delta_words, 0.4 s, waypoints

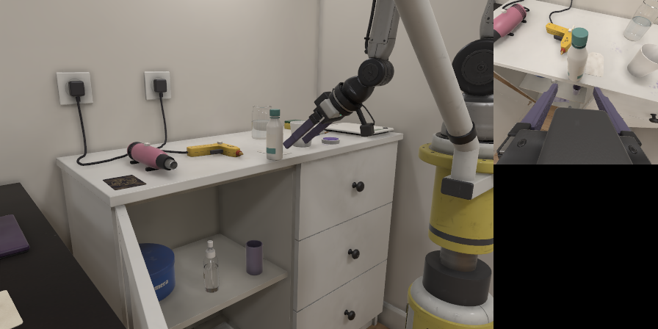R 123 161 870, -57 66 49, 66 0 76, 72. Camera 583, 0 24 97, 100 1 0

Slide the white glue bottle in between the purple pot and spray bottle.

R left 5 up 58 away 4 tipaway 1 ccw 1 tipleft 1
